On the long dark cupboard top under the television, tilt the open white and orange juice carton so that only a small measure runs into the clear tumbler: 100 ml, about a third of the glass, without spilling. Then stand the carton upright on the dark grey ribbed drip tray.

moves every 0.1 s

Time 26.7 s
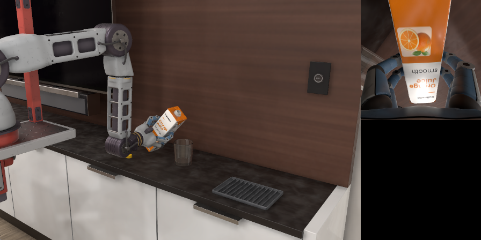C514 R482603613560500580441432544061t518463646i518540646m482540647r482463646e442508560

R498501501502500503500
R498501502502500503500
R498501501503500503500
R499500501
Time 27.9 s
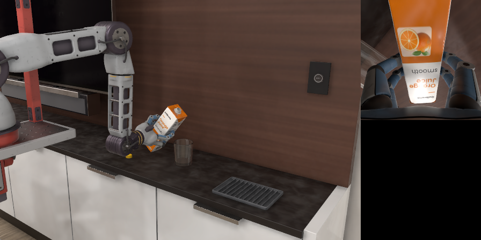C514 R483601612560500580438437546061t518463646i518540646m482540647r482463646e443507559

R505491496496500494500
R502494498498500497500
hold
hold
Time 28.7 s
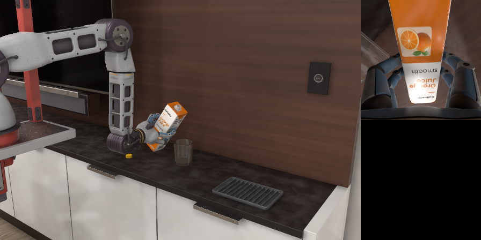C514 R484599611560500580435442549061t518463646i518540646m482540647r482463646e444504558

hold
hold
R500499501
R499500501501500501500
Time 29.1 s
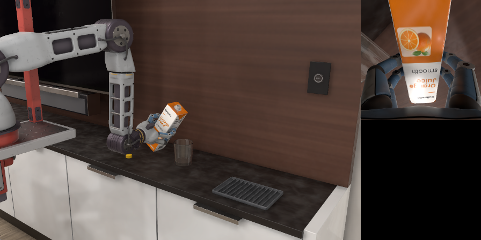C514 R484599611560500580435442549061t518463646i518540646m482540647r482463646e444505558

R498501501502500502500
R498502502503500503500
R497503503504500504500
R496504503504500505500
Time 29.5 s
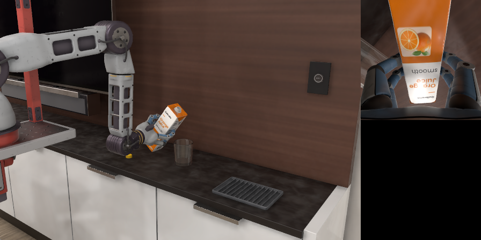C514 R483601612560500580437437546061t518463646i518540646m482540647r482463646e443506559

R496505503504500506500
R496504503505500506500
R496504503505500506500
R496504503505500505500
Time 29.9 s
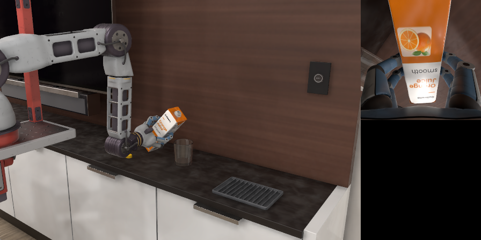C514 R482603613560500580442431543061t518462646i518540646m482540647r482463646e442508561

R497504502504500505500
R497504502504500506500
R497502502504500505500
R497502502503500504500
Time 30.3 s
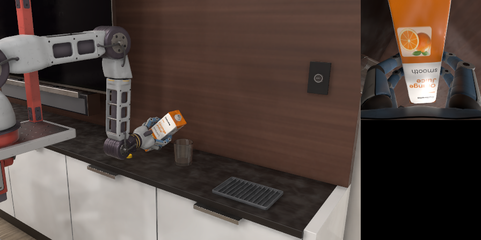C514 R480605614560500580448424539061t518462646i518540646m482540647r482463646e441510562

R498501501502500503500
R499500500502500502500
R500499500
hold
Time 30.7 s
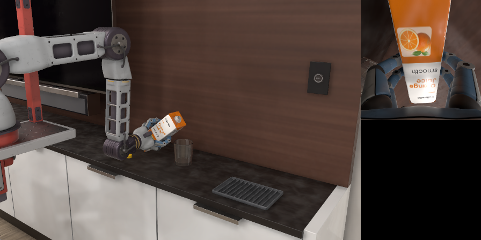C514 R480606614560500580450422538061t518462646i518540646m482540647r482463646e441511562

hold
hold
R499499500501500501500
R499500501502500502500
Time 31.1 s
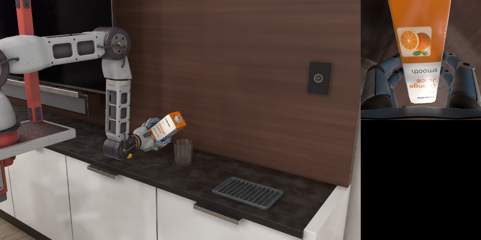C514 R480606614560500580450422537061t518462646i518540646m482540647r482463646e441511562

R499500501502500503500
R499500501503500503500
R498500501503500503500
R498501501
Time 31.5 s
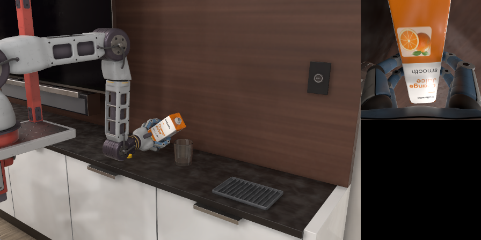C514 R479607615560500580453419535061t518462646i518540646m482540647r482463646e440512563

R498500501502500502500
R499501501502500503500
hold
R500499500
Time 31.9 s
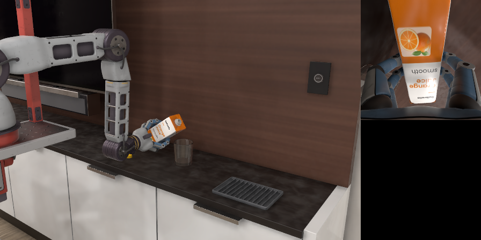C514 R479607615560500580455417534061t518462646i518539646m482540647r482463646e440513563

hold
hold
R500499500501500501500
R499500500502500502500
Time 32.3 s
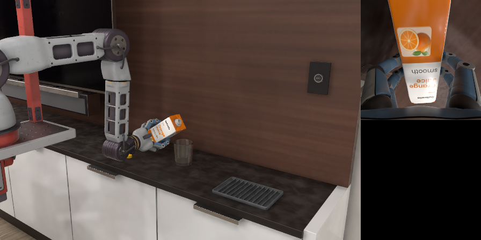C514 R479607615560500580456417534061t518462646i518539646m482540647r482463646e440513563

R499500500502500502500
R499500501502500502500
R499499501502500502500
R498500501502500502500
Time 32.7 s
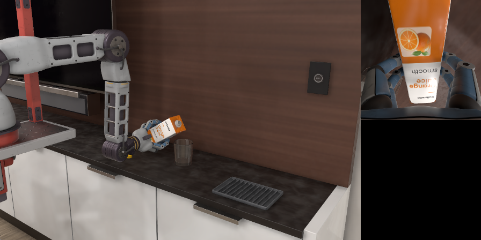C514 R478608615560500580458415531061t518462646i518539646m482540647r482463646e439513564

R499499500502500502500
R499499501502500502500t501522495i499472494m499471494r499530492
hold
hold
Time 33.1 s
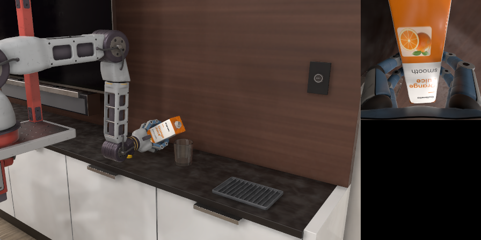C514 R478608616560500580460414530061t519462646i518539646m482539647r482463646e439514564

hold
R500499500501500501500
R499499500502500502500
R499499500502500503500
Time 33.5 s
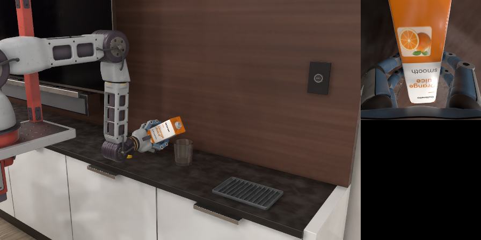C514 R478608616560500580461413529061t519462646i518539646m482539647r482463646e439514564

R499499501502500502500
R500499501502500502500
R499499501502500502500
R499498500502500502500
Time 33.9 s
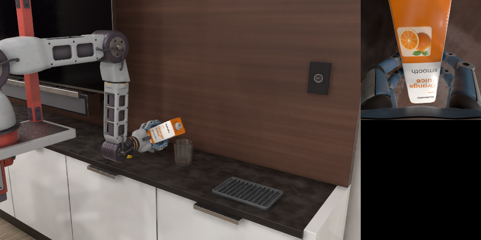C514 R478609616560500580464411527061t519462646i518539646m482539647r482463646e439514564

R499499500502500502500
R500499500t500524495i500469493m500468491r500533491
R500499501501500501500
hold
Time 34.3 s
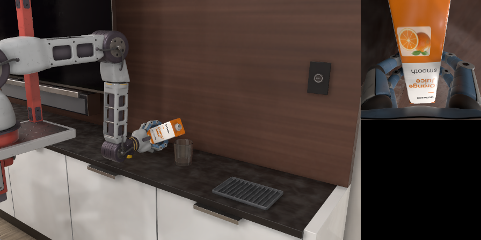C514 R477609616560500580465410526061t519462646i518539646m482539647r482462646e439514564

R500498500
hold
hold
R500498500
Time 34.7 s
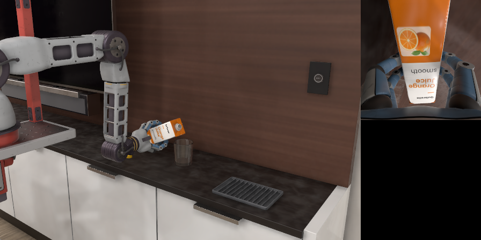C514 R477609616560500580465410526061t519462646i518539646m482538647r482462646e439514564

hold
hold
hold
hold
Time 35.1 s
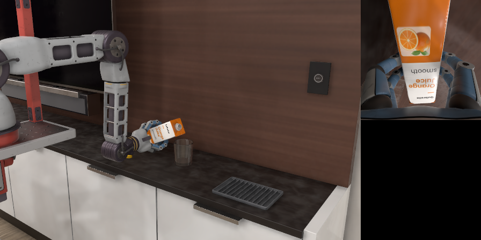C514 R477609616560500580465410526061t519462646i518539646m482538647r482462646e439514564

hold
hold
hold
hold
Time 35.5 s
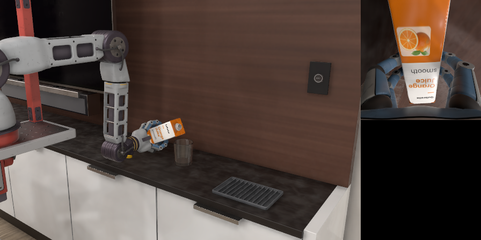C514 R477609616560500580465410526061t519462646i518539646m482538647r482462646e439514564

R500498500501500501500
R499498500502500502500
R499498500502500502500
R499498500502500502500
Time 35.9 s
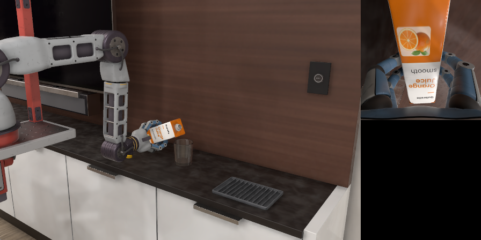C514 R477608616560500580467409525061t519462646i518539646m482538647r482462646e438514564

R500498501502500502500
R500498501502500502500
hold
hold
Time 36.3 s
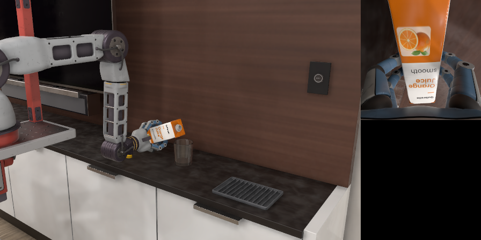C514 R477608616560500580469408523061t519462646i518539646m482538647r482462646e438514565

hold
R500498500
hold
hold
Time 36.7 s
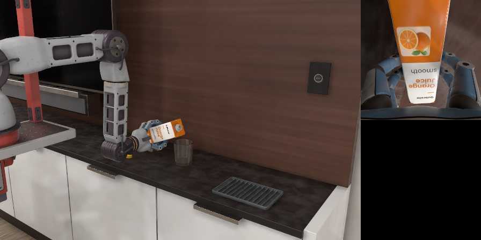C514 R477608616560500580469408523061t519462646i518539646m482538647r482462646e438514565

hold
hold
hold
hold
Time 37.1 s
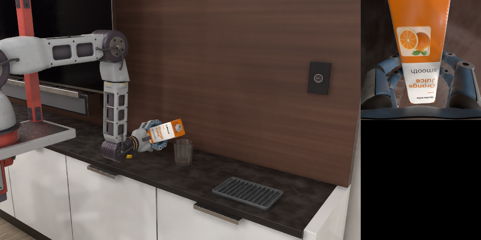C514 R477608616560500580469408523061t519462646i518539646m482538647r482462646e438514565

R499498500501500501500
R499498500502500502500
R499497500502500502500
R500497500502500502500
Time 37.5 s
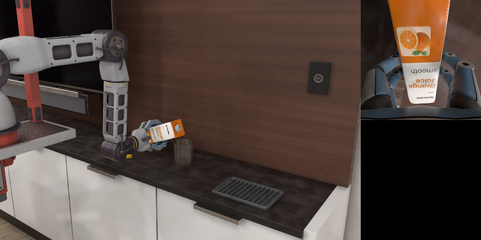C514 R477608616560500580471407522061t519462646i518539646m482538647r482462646e438513565

R499497501502500502500
R499498501502500502500
hold
hold
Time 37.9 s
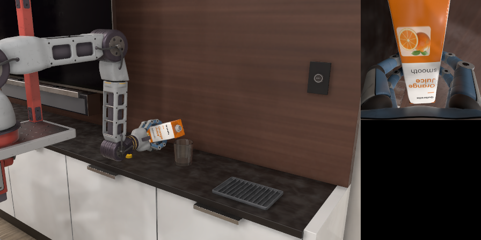C514 R477608616560500580472406520061t519462646i518539646m482538647r482462646e438513565

hold
hold
hold
hold
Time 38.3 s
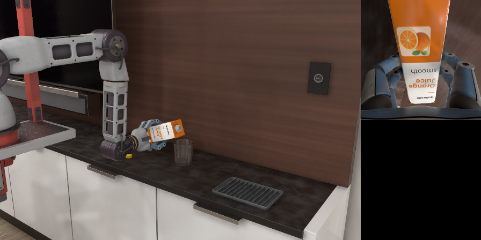C514 R477608616560500580472406520061t519462646i518539646m482538647r482462646e438513565

hold
hold
hold
hold
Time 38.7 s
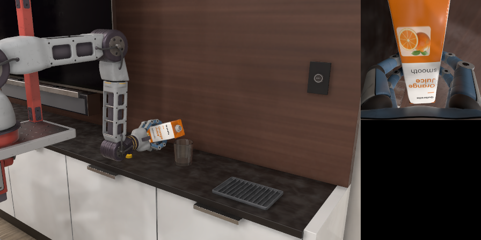C514 R477608616560500580472406520061t519462646i518539646m482538647r482462646e438513565

R500498500501500501500
R500497500502500502500
R500497500502500502500
R499497500502500502500
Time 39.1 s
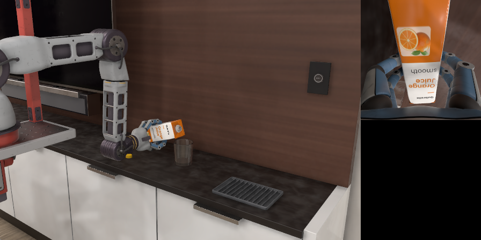C514 R477607616560500580474405519061t519462646i518539646m482538647r482462646e438513565

R499497500502500502500
R499496501502500502500
hold
hold
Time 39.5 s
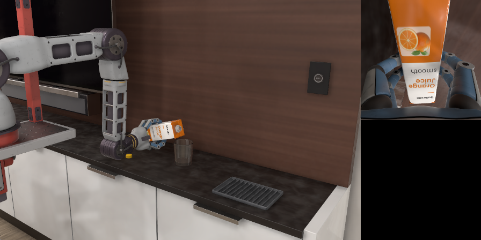C514 R476606617560500580476404517061t519462646i518539646m482538646r482462646e437512565

hold
hold
hold
hold
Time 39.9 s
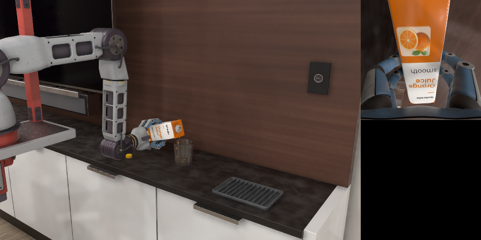C514 R476607617560500580476404517061t519462646i518539646m482538646r482462646e437512565

hold
hold
hold
hold
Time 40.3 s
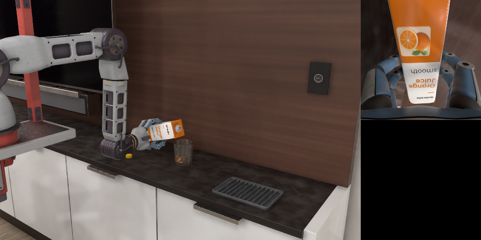C514 R476607617560500580476404517061t519462646i518539646m482538646r482462646e437512565

hold
R500498500501500501500
R500497500501500502500
R500497500502500503500
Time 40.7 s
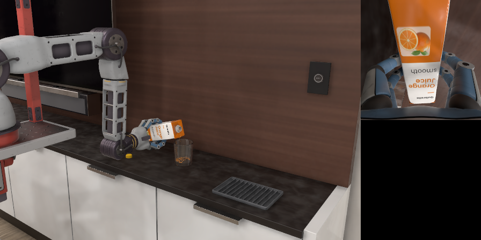C514 R476606617560500580477404517061t519462646i518539646m482538646r482462646e437512565

R500496500
R500496501502500502500
R500496501502500502500
hold
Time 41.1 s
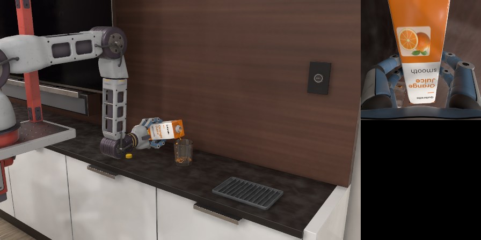C514 R476606617560500580481403515061t519462646i518538646m482538646r482462646e437511565

hold
hold
hold
hold
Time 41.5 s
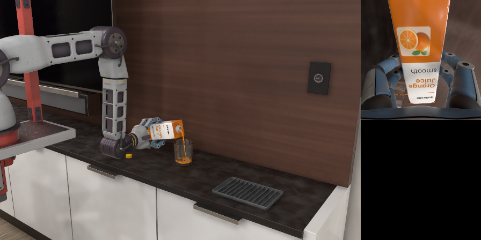C514 R476605617560500580481403515061t519462646i518538646m482538646r482462646e437511565

hold
hold
hold
hold
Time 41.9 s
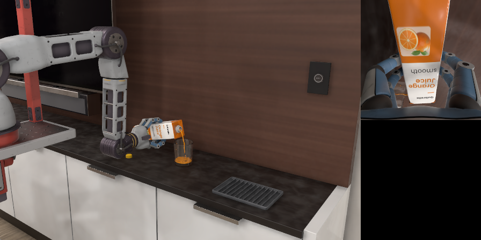C514 R476605617560500580481403515061t519462646i518538646m482538646r482462646e437511565

hold
R499498500501500501500
hold
R500498500501500501500
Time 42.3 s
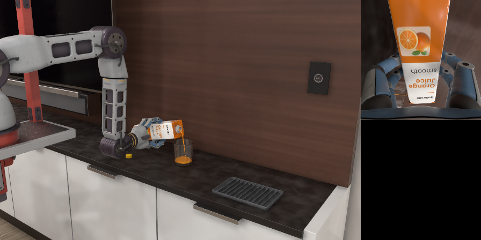C514 R476605617560500580481403514061t519462646i518538646m482538646r482462646e437511565

R500498500501500501500
R500497500502500501500
hold
R500498500501500501500
